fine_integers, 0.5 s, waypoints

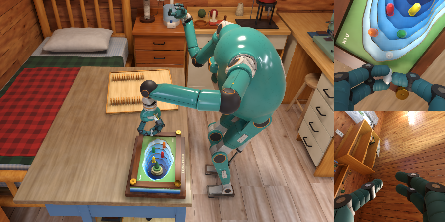R 381 -382 1188, 40 73 56, -88 12 47, 20, tips 0 -20 145, 12 18 147, -12 18 147. L 465 465 925, -1 0 -100, 87 49 -1, 0, tips 0 11 129, 12 -8 130, -12 -6 130. Base. Camera 375 1360 1765, 2 -78 -62, -100 -3 0
38075,-38177,118786,-2567,10655,15206,2046,0,-1954,14501,1152,1814,14659,-1152,1789,14656,46503,46504,92451,-15882,-26992,25,45,0,1071,12913,1152,-769,13030,-1152,-598,13047,0,0,0

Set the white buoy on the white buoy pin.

38099,-38161,118771,-2566,10654,15208,2071,0,-1958,14496,1152,1823,14654,-1151,1844,14653,46197,47214,91918,-15883,-26991,17,0,0,721,12736,1151,-416,12845,-1151,-378,12937,-2,1,1
